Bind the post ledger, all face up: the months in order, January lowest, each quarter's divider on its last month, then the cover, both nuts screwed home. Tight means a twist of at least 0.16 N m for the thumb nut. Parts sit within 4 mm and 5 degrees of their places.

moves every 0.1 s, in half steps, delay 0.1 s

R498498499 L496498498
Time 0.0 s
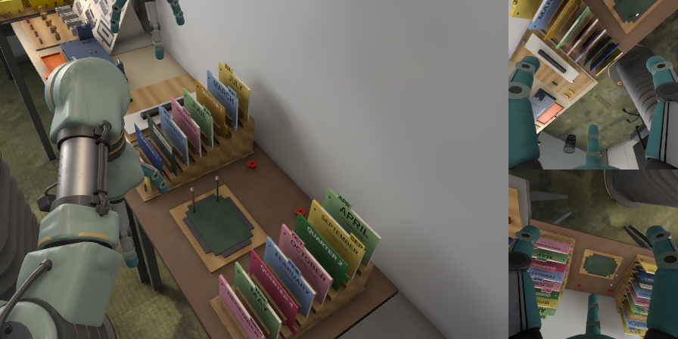C547 R457636348500600500465500594142t500418647i571541647m429541647e459598281 L451616455500600500535500406142t500582647i571459647m429459647e384570472

Lt500502499i502499499m498499499
Lt500510495i509495495m491495495
Lt500519488i517490489m483490489
Lt500523483i521488484m479488484
Lt500519485i517490486m483490486
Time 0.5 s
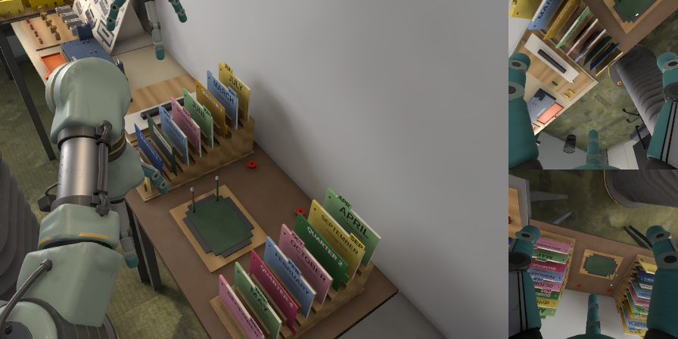C547 R457636348500600500465500594142t500418647i571541647m429541647e459598281 L451616455500600500535500406142t500596639i582453640m418453640e384570472

Lt500510491
Lt500503497
Lt500500499
hold
Rt500498499i502501499m498501499
Rt500490495i509505495m491505495
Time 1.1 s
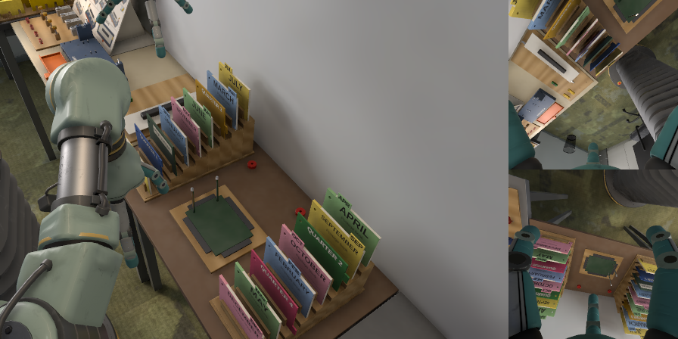C547 R457636348500600500465500594142t500418647i571541647m429541647e459598281 L451616455500600500535500406142t500609627i596445629m405445629e384570472

Rt500481488i518510489m482510489
Rt500477483i521512484m479512484
Rt500482485i517510486m483510486
hold
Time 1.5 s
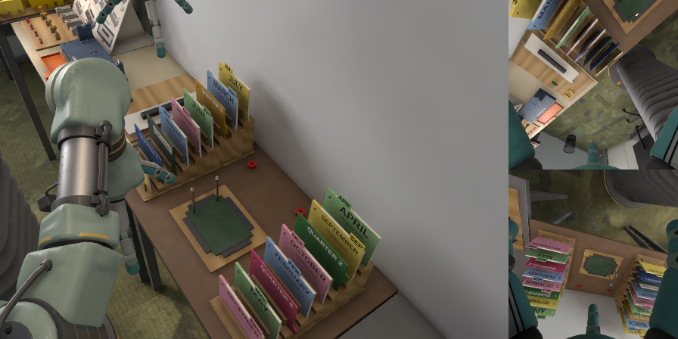C547 R457636348500600500465500594142t500397633i589551635m411551635e459598281 L451616455500600500535500406142t500609627i596445629m404445629e384570472

hold
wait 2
R496492500 L498492499
R496480500e501484503 L498480499e506486496
R496464500e501466503 L498464499e506468496
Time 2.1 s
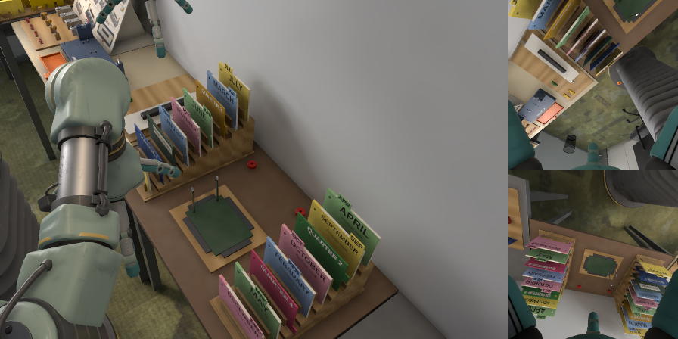C547 R457636348500600500465500594142t500391627i595555629m405555629e459598281 L451616455500600500535500406142t500609627i596445629m404445629e384570472

R498444499e501448503 L496444498e506450496
R498428499e501434503 L496428498e505436494
R498426499e501432503 L496426500e505434494
R498426499e501432503 L497428501e507434495
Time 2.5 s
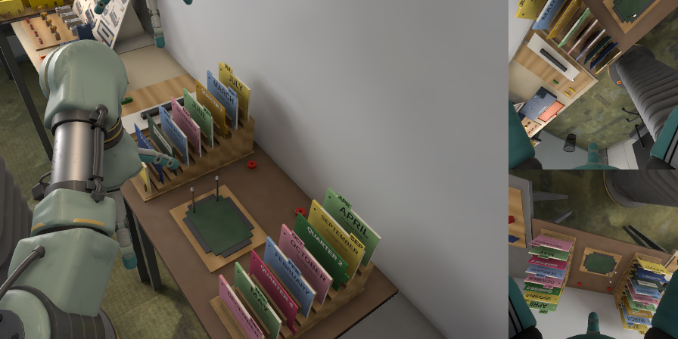C547 R457629348500600500465500594142t500391627i595555629m405555629e459591282 L451609455500600500535500406142t500609627i596445629m404445629e384564472

R498430499e501434503 L498430499e507436495
R498434499e501438503 L498434499e508438497
R498434499e501436503 L498434499e506438496
R496440500e501440503 L496440498e507442499
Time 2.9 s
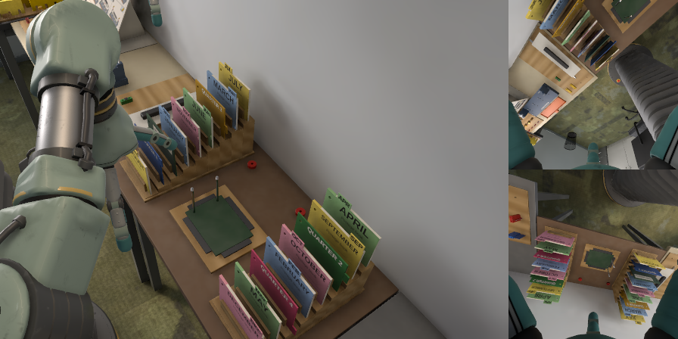C547 R457618348500600500465500594142t500391627i595555629m405555629e458581282 L451598455500600500535500406142t500609627i596445629m404445629e384554472

R496450500e502450501 L496452498e506450501
L496468498e508468502
hold
R498494499
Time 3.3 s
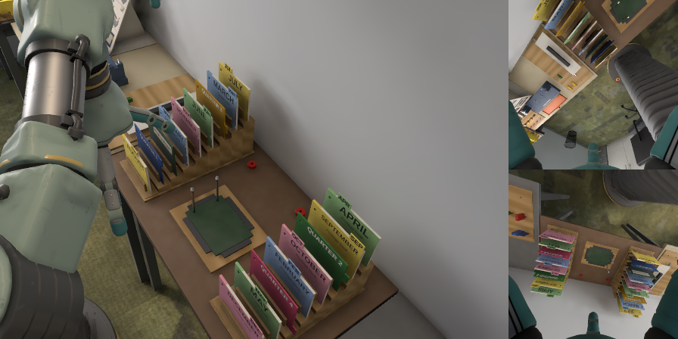C547 R457610348500600500465500594142t500391627i595555629m405555629e459573282 L451590455500600500535500406142t500609627i596445629m404445629e384545472

hold
hold
hold
hold
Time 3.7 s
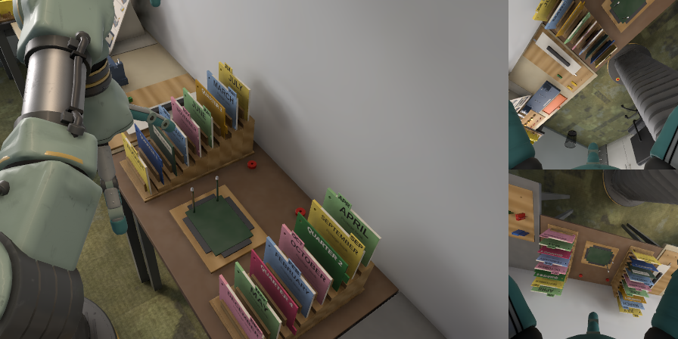C547 R457610348500600500465500594142t500391627i595555629m405555629e459572281 L452590455500600500535500406142t500609627i596445629m404445629e384545472

hold
B504495505
B513487513
B524476525
B534467534
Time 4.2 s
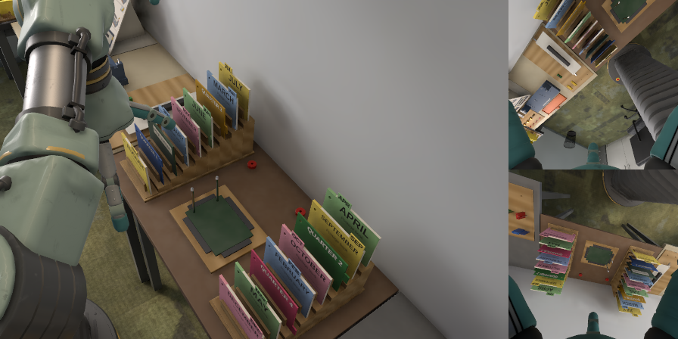C547 R457609349500600500464500593142t500391627i595555629m405555629e462572282 L451590455500600500536500407142t500609627i596445629m404445629e385545472

L515502492 B542460542
B547455546
B548454548
B547455547
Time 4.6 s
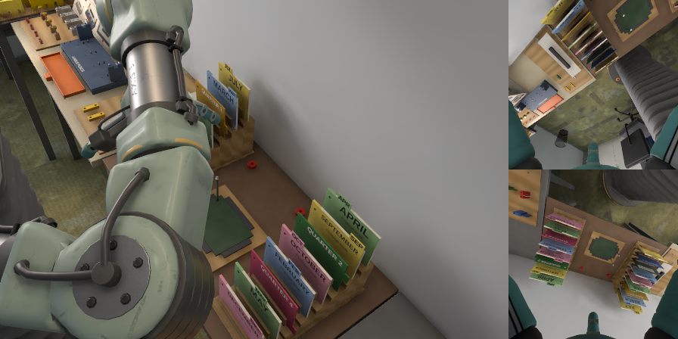C547 R480610353500600500454500589142t500391627i595555629m405555629e489572287 L461590458500600500546500411142t500609627i596445629m404445629e393545467

B543459543
B536465537
B526474528
B516484517
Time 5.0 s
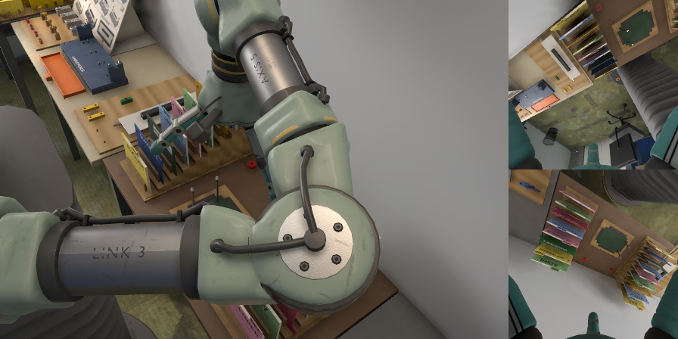C547 R501610360500600500443500582142t500391627i595555629m405555629e518572296 L471590462500600500556500417142t500609627i596445629m404445629e399545464

hold
hold
hold
hold
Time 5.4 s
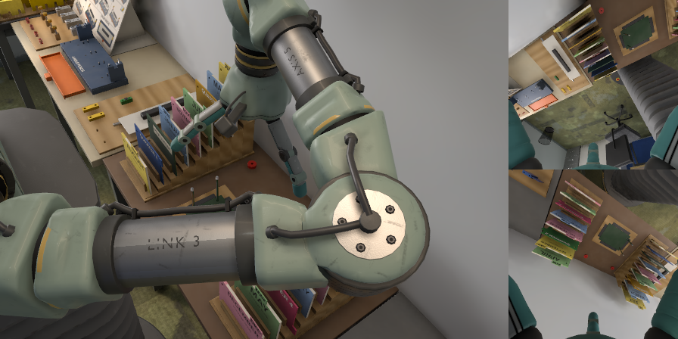C547 R506610362500600500441500581142t500391627i595555629m405555629e525572299 L472590464500600500559500419142t500609627i596445629m404445629e401544463

hold
hold
hold
hold
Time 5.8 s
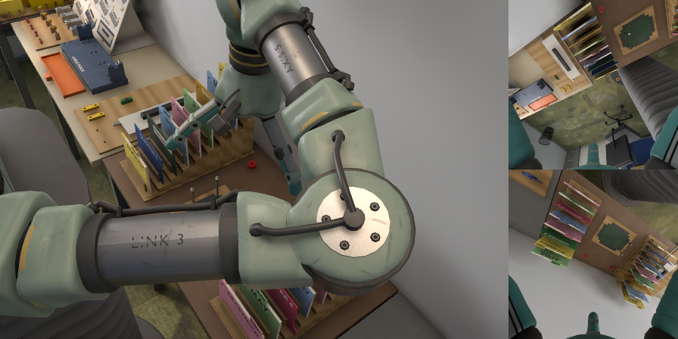C547 R505610363500600500441500581142t500391627i595555629m405555629e525572299 L471590464500600500559500419142t500609627i596445629m404445629e402545462

hold
hold
hold
hold
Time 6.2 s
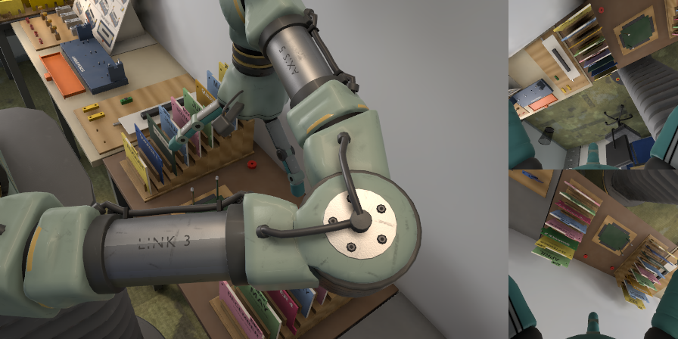C547 R505610363500600500441500581142t500391627i595555629m405555629e525572299 L472590464500600500559500419142t500609627i596445629m404445629e402544463

hold
R500510487502488510500t500503502i498499502m502499502 L503518490487500496500t500497502i498502502m502501502
R496522471504474520500t500511509i489494507m511494507 L504540478472502488500t500489509i489506507m511506507
R492538449507454535500t500512510i489493508m511493508 L508568462448500479500t500488510i489506508m511507508
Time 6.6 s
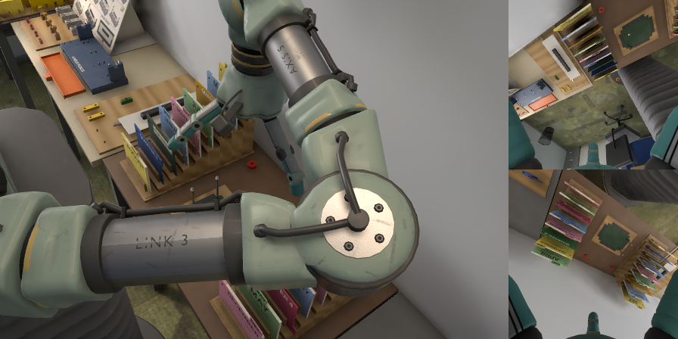C547 R505610363500600500441500581142t500391627i595555629m405555629e525572299 L471590464500600500559500419142t500609627i596445629m404445629e402545463

R488552434513436546500t500512510i490494507m510494507 L511586445428498469500t500488510i489506508m510506507
R482562420525422557500t500512509i491495507m509495507 L516582436412490456500t500489508i490506507m509506507
R477566412540414564500t500511508i489494509m511494509 L519564431401482447500t500489507i489507508m511506508
R468560408557414566500t500512507i489494508m511494508 L519528436395468441500t500489507i490506508m510506508
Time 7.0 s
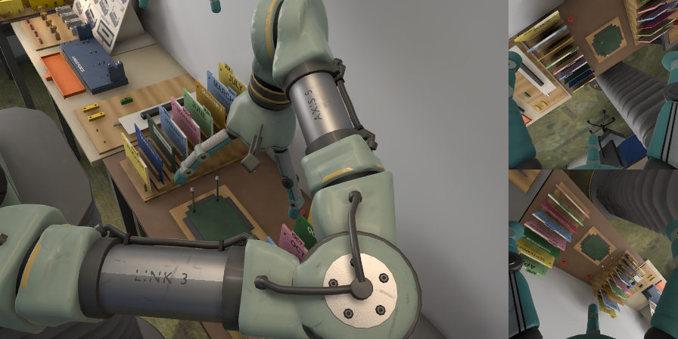C547 R504616356482598501425485564142t500404638i584548637m416548637e525581287 L474600458510596474557473423142t500595638i584451637m416452637e397561472

R461550412572418562500t500511504i488493506m512493506 L518490446394458439500t500491505i491505506m510505506
R453534423589428555500t500509502i493496503m507496503 L514448467395448441500t500492503i490505504m510506504
R450518439601440548500i496498501m504498501 L511416487395440446500t500493501i489506502m511506502
R451494464613460538500t500498499i498499501m502499501 L505392512394436452500t500495500i489506500m510506500e402602500
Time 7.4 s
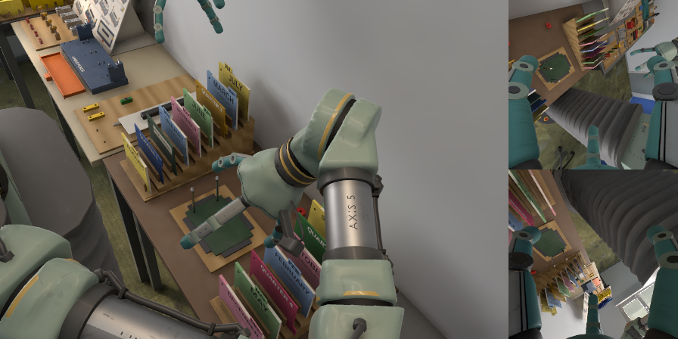C547 R497625342444581514419442510142t500421647i570540646m430540646e519594265 L479603446546558432549420465142t500581647i571459646m429459646e383587479

R458472490620480533500t500499500i488493504m512493504 L500378531393434460500t500496500i491506500m510506500
R471444526621506527500t500497500i498498500m502498500 L496372554391436468500t500493500i491505500m510506500
R492422556617532525500t500504502i498498501m502498501 L489374571388438473500t500491500i490506500m510506500
R524402581605558527500t500515504i486492503m513492503 L484386586385440481500t500491500i491505500m510506500
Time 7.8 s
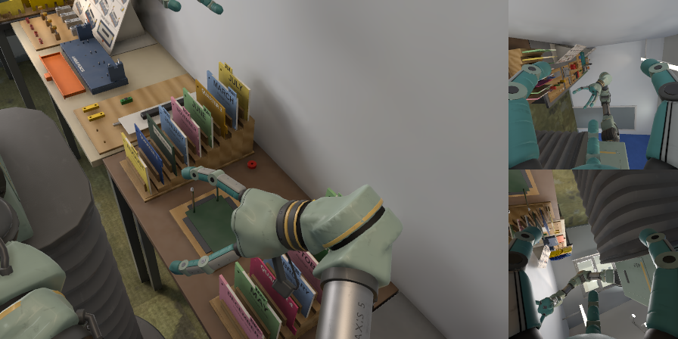C547 R490623339426551544434437459134t500420646i563536649m437536649e508599248 L480585449576506436531409527122t500574647i558467647m442467647e368601479

R558394596591576532500t500503500i502502499m498502499 L479402597381444483500t500492500i491505500m510506500
R594400598571592537500t500504501i494497501m506497501 L475426604378450489500t500492500i490506500m510506500
R622416592552600544500t500493497i509505496m491505496 L474450610377454492500t500492500i490506500m510506500
R646448579531604551500 L476480611376460499500t500491500i490506500m510506500
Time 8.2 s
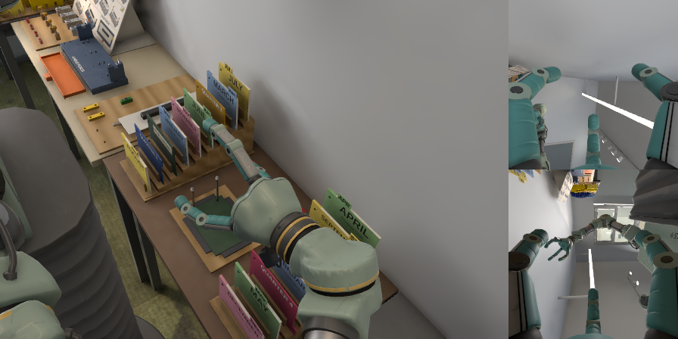C547 R496607353442508581427451452126t500427648i561535649m439535649e502600240 L478568463590469469507440580097t500563647i547473647m454474647e359609477

R659482566514604556500 L477508609376462503500t500491500i490506500m511506500
R660528551495600560500i503502499m497502499 L481540602375466505500t500490500i490506500m511506500
R651568537479592561500 L482568594376468507500t500491500i489506500m511506500
R626608525460582558500e511556532 L485596580374470511500t500489500i489506500m511506500
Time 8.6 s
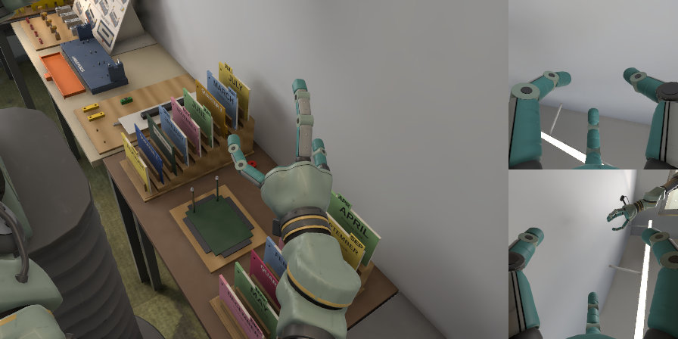C547 R520600365493487599425436486137t500423646i566538646m434538646e501605240 L475567481592464511488501599071t500551647i535480647m466481647e356615474

R598636519445570553500e524536541 L486620564376470516500t500488500i489507500m511506500
R556658512427552544500e535510546 L488642547377470519500t500488500i495503500m505503500
R519668507413532535500e546494556 L488660530378470524500t500487500i494503500m505503500
R480668495400506522500e550478561 L487668507383470529500t500487500
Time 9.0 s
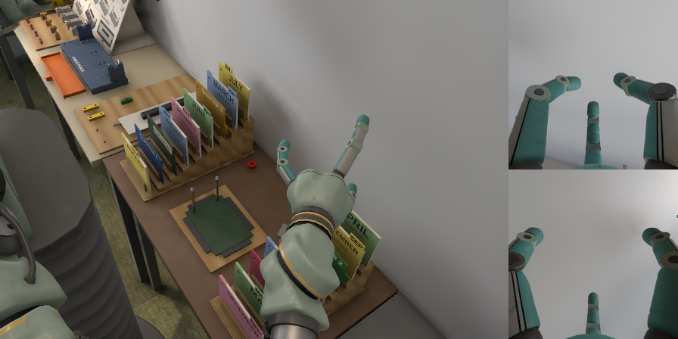C547 R539619369532514594449419530139t500423646i567538646m433539646e503612245 L474584494590489542472559576043t500537647i523487647m478487647e357621473

R448660483389482512500e553478569 L487674487389470534500t500497499i495503499m504502499
R428636469388456500500 L481674466395470540500t500489496i485509493m515508493
R420608458389436494500 L478672449403470543500t500497499i497502499m503501499
R423576448398420490500 L472666435407470548500t500489497i490506495m510506495
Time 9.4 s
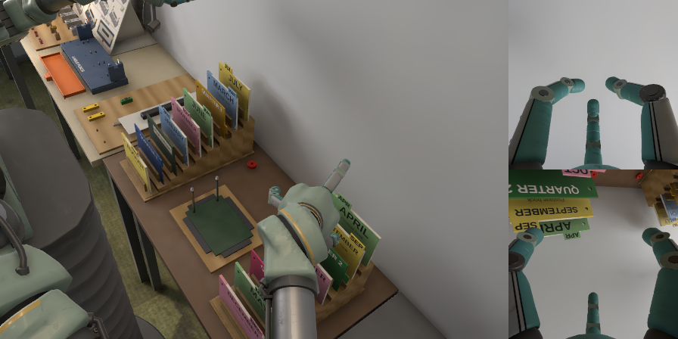C547 R537643368531557577456437564139t500423646i567539646m433539646e510609254 L472608495583526550455583532031t500528647i519489647m482489646e362625471

R431548441406410487500 L468660421411470554500t500501502i507496503m492496503
R443524434413402486500 L458648410416470561500t500500502
R457504429422396486500 L451640402421470568500
R472488430432398489500 L443622398430470574500
